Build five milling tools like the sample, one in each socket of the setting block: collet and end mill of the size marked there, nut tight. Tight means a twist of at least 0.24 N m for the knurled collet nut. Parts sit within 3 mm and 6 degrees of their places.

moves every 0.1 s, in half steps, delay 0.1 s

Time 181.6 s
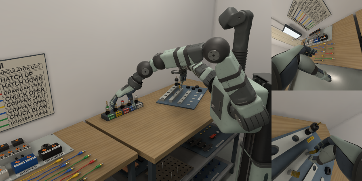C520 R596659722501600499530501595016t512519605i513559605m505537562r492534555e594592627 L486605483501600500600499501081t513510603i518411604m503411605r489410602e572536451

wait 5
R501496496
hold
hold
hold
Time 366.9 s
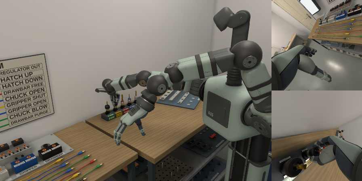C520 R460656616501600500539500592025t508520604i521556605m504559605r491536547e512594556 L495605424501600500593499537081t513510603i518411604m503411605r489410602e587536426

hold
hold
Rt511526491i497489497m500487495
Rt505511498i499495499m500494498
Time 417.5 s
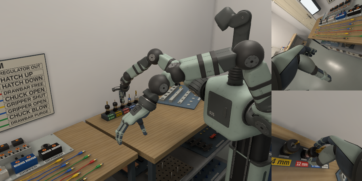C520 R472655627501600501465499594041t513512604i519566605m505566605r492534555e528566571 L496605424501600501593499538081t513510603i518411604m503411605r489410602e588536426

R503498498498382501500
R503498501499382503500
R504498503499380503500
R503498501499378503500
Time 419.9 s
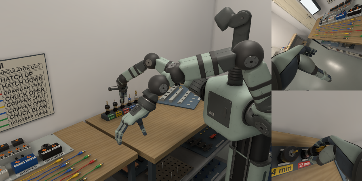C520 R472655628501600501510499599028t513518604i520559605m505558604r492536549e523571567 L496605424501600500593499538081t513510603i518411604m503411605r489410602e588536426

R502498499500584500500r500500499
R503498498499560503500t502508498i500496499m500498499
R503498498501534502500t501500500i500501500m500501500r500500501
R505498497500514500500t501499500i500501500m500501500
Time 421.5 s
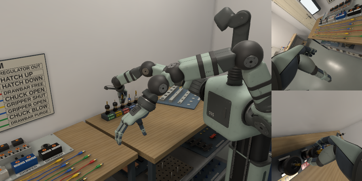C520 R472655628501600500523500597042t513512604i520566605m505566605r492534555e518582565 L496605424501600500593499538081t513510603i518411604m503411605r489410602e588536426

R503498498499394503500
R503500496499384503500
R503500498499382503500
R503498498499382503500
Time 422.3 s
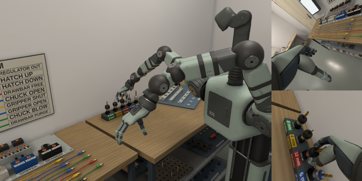C520 R472655627499600500402499517042t513512604i520566605m505566605r492534555e542565588 L496605424501600500593499538081t513510603i518411604m503411605r489410602e588536426

R505498502500402500500t500505500i500495500m500495500
R505500502501422502500t500505500i500495500m500495500
R505498502501442502500t500504500i500495500m500496500
R506496503500466500500t500506499i500498499m500498499
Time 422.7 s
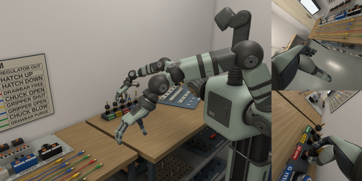C520 R472656627499600500412499453033t513515604i520561605m505561605r492534555e544584598 L496605424501600500593499538081t513510603i518411604m503411605r489410602e588536426

R506496499500498500500t501517496i499493498m500493497r500500498
R504496495500528500500t502528491i499487497m500488495
R503494494500552500500t503529490i498485496m499487495r500500498
R505494497500568500500t504529490i498484496m499485495r500500498
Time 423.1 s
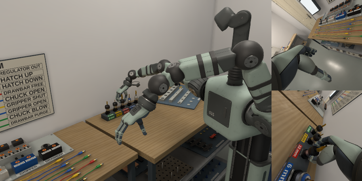C520 R472656628500600500410500457026t512520604i520559605m505558604r492534553e544588598 L496605424501600500593499538081t513510603i518411604m503411605r489410602e588536426

R505494497500590500500t505526491i498485496m499487496r500500498
R503494498500606500500t504522493i499489497m500490496r500500498
R503496498502614499500t504516496i499492498m501493498r500500498e477428438
R503496498502618499500t503511498i499494499m501495499r500500498
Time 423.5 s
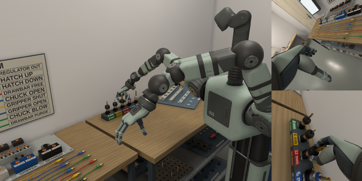C520 R472656627499600500402499522026t512520604i520559605m505557605r492534551e541568588 L496605424501600500593499538081t513510603i518411604m503411605r489410602e588536426

R503496498501618497500t503507498i499496499m500497499r500500498
R502496499501618497500t503505499i499497499m500497499r500501498
R502496499502618499500t502504499i500498499m500498499
R501496497502620499500i500497499r500501500
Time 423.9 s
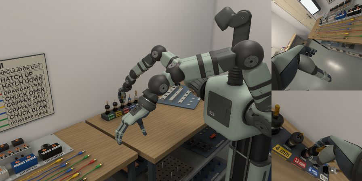C520 R473656628500600500451500587028t513518604i520559605m505558605r492535548e533562576 L496605424501600500593499538081t513510603i518411604m503411605r489410602e588536426

R501496497502612499500t502509499i500496500m500497499
R500496500502602499500t502514497i499494499m500494498r500501500
R503498501500594500500t503516497i499492499m499493498r500501499
R503498501500586500500t503513497i499493498m499494498
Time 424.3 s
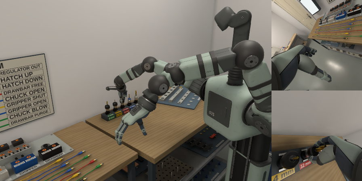C520 R472655628501600501532499595027t512518604i520558605m505557605r492536548e518582564 L496605424501600500593499538081t513510603i518411604m503411605r489410602e588536426

R502498499500566500500t502507499i500497499m500497499
R503498496500538500500t501501500i500501500m501500500r500499501
R503498498498518501500t501500500i500501500m501501500
Rt502500500i500501500m500501500
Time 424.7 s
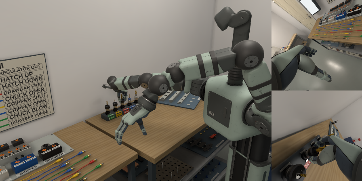C520 R472655627501600501560499580029t511517604i520559605m505558605r492536548e515598564 L496605424501600500593499538081t513510603i518411604m503411605r489410602e588536426

R505498497t502500500i500502500m500501500
Rt502499500m500501500
Rt501496500i500505500m500505500
Rt501494500i500505500m500508500r500499503
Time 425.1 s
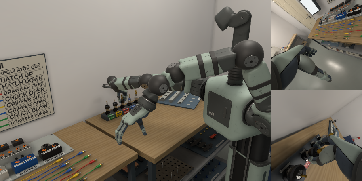C520 R472656627501600500561499579033t512516605i520561605m505560605r492535549e516600564 L496605424501600500593499538081t513510603i518411604m503411605r489410602e588536426

Rt500497500i500504500m500506500r500499504
Rr500499505
R503498498501496502500
R503498498501472502500r500500502
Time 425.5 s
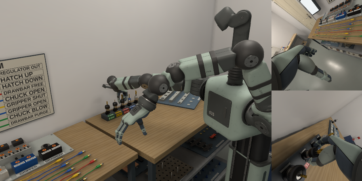C520 R472656628501600500561499579042t513512605i520566605m505567605r492534553e516600564 L496605424501600500593499538081t513510603i518411604m503411605r489410602e588536426

R503496498500444500500r500500501
R506494494499422498500r500500501e528372517
R507494496500414500500
R507496496501408502500
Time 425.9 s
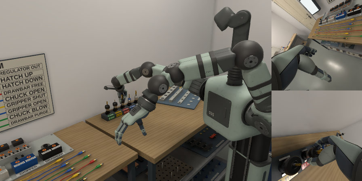C520 R472655627501600500523500597042t512512604i520566605m505567605r492534555e518583565 L496605424501600501593499538081t513510603i518411604m503411605r489410602e588536426

R503498498501396502500
R503500496499386503500
R503500496499382503500
R503498498499382503500
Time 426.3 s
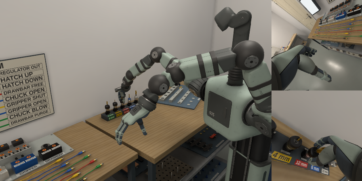C520 R472655627500600501449500586042t512512604i520566605m505567605r492534555e532564577 L496605424501600500593499538081t513510603i518411604m503411605r489410602e588536426

R504498500498382501500
R503498501498382501500
R504498503499384503500
R504498503499392503500t500502500i500498500m500498500e504584548
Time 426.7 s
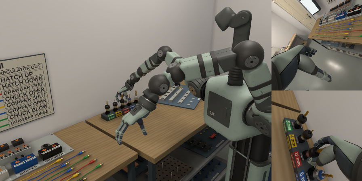C520 R472656627500600500402500520042t512512604i520566605m505567605r492534555e543565588 L496605424501600500593499538081t513510603i518411604m503411605r489410602e588536426

R503498501501404502500t500505500i500495500m500495500
R504500500502416499500t500505500m500495500
R505498502500436500500t500505500i500495500m500495500
R509498504500460500500t500504500i500499500m500499500
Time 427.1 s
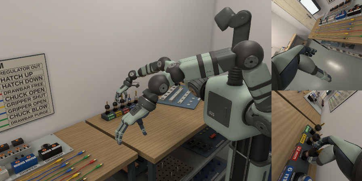C520 R472656627499600500411500455034t513515605i520561605m505562605r492534555e544583597 L496605424501600500593499538081t513510603i518411604m503411605r489410602e588536426

R507496501500490500500t501514497i499495499m500495498r500500499
R504496495500518500500t502525492i499489497m499490496r500500497
R503496494500546500500t503529489i498485496m499487495
R504494495500564500500t503525491m500489496r500500498
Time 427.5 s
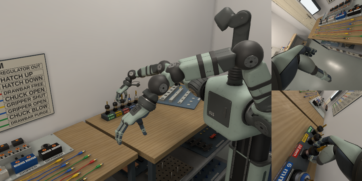C520 R472656628500600500412500453026t512521604i520560605m505559604r492534553e544589599 L496605424501600500593499538081t513510603i518411604m503411605r489410602e588536426

R505494497500584500500i498484495m500487496r500500498
R503494498500602500500t504519494i499486496m500490497r500500498
R503494498502614499500t504518495i499489498m500492498r500500498
R503494498502616499500t503513497i499492499m500494499r500500498
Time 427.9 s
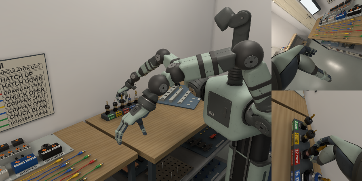C520 R472656627500600500401500515026t511520604i521559605m505558604r492534551e541569589 L496605424501600500593499538081t513510603i518411604m503411605r489410602e588536426

R503496498502618499500t503509498i498494499m500496499r500500498e463472438
R502496499502618499500t503506499i499495499m500497499r500501498
R502496499501618497500t503504499i499496499m500498499
R502496499501620497500t502503500i499497500m500499500r500501500
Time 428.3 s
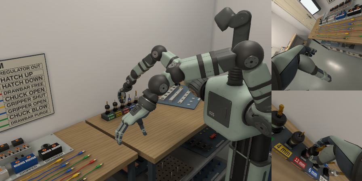C520 R472656627500600500445500584028t513519604i520560605m506559605r492535548e534562576 L496605424501600500593499538081t513510603i518411604m503411605r489410602e588536426

R501496497502614499500i499497499
R499496498502604499500t502509499i499495499m500498500
R500498500502598499500
R503498501500588500500t502510498m499497499r500501499
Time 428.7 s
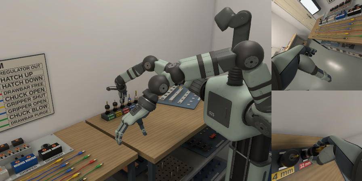C520 R472655628501600501520499598028t512518605i520559605m506559605r492535549e521574566 L496605424501600500593499538081t513510603i518411604m503411605r489410602e588536426

R503498498501574502500t502506499i500497499m500498499
R503498496500548500500t501502500i500499500m500499500r500499500
R503498498498524501500t501500500i500501500m501501500r500499501
R505498497498508501500t502499500i500501500m500501500
